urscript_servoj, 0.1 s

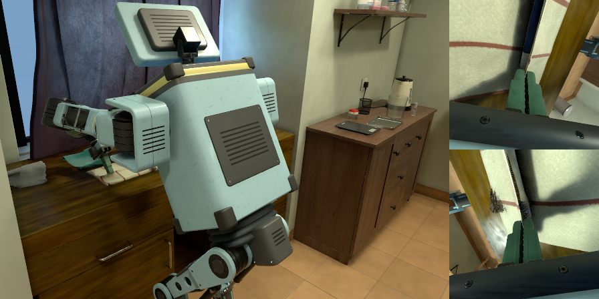R joints 106 14 -91 64 108 -104 -38, 482 -85 795, -59 0 -81, 81 0 -59, 2. L joints 120 14 -117 66 129 -91 -46, 482 110 794, -60 0 -80, -80 0 60, 2. Torso joints 365. Base. Camera -731 745 1399, 63 -69 -36, -73 -69 4
servoj([1.8568, 0.2392, -1.5805, 1.1157, 1.8857, -1.8105, -0.6615]) # right
rq_move(251) # right
servoj([2.0966, 0.2434, -2.0416, 1.1522, 2.2477, -1.5902, -0.8035]) # left
rq_move(250) # left
set_torso([0.365])
set_base([0.000, 0.000, 0.0000])

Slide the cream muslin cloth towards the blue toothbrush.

servoj([1.8351, 0.1631, -1.5854, 0.9352, 1.9088, -1.8852, -0.7491]) # right
rq_move(247) # right
servoj([2.0405, 0.1849, -2.0344, 0.9911, 2.2777, -1.6927, -0.8734]) # left
rq_move(247) # left
set_base([0.000, 0.000, 0.0002])
